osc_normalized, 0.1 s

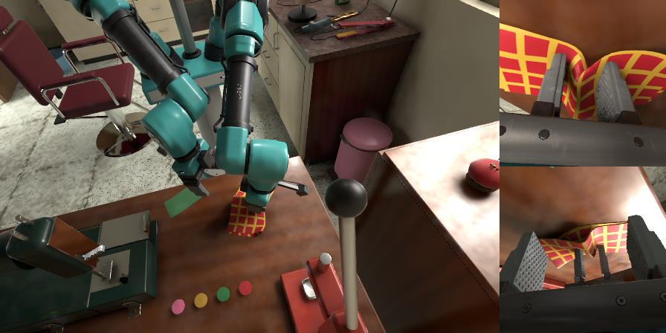R 695 -83 79, 14 21 -97, -81 59 1, 79. L 777 21 17, -12 -17 -98, 82 -58 0, 32. Camera 1113 -47 599, -62 12 -78, 32 94 -11

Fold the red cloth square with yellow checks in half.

[0.000, 0.000, 0.000, 0.000, 0.000, 0.000, -0.68, 0.002, -0.002, -0.002, 0.005, 0.004, 0.000, 0.02]
